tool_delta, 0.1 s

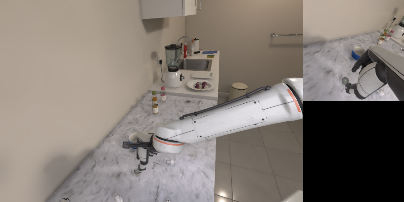R -87 534 433, -29 96 -5, -17 0 99, 25, tips 21 34 176, 22 99 178, 9 62 105, -14 57 94, -30 56 85. Camera 612, -3 49 87, 100 7 0

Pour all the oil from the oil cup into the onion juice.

R500500516500498499500t500500500i500501500m500500500r500500500
